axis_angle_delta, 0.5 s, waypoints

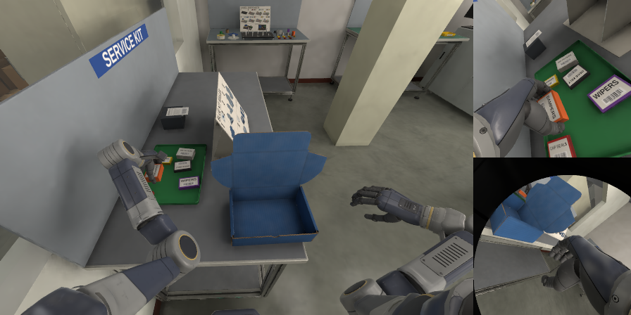R 401 -413 938, 41 27 -87, 57 67 48, 44, tips 15 18 125, 21 76 126, 4 77 126, -13 77 122, -27 79 109. L 602 285 918, 0 0 -100, -100 -3 0, 65, tips 15 -8 125, 21 -88 126, 4 -89 125, -13 -89 122, -27 -86 109. Base. Camera 116 -4 1475, 71 -3 -71, -5 -100 0

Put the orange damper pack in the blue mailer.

right position: 0.0 0.0 0.0; gripper: 4.4; thumb: 0.0 0.0 0.0; index: 0.0 0.0 0.0; middle: 0.0 -0.1 0.0; ring: 0.0 -0.1 0.0; little: 0.0 0.0 0.0
left position: -13.2 -12.7 4.7; rotation: -0.29 0.92 -0.25 0.2; gripper: 5.0; thumb: 0.0 -1.4 -0.1; index: 0.0 0.8 0.0; middle: 0.0 0.4 0.0; ring: 0.0 0.2 0.0; little: 0.0 0.0 0.0
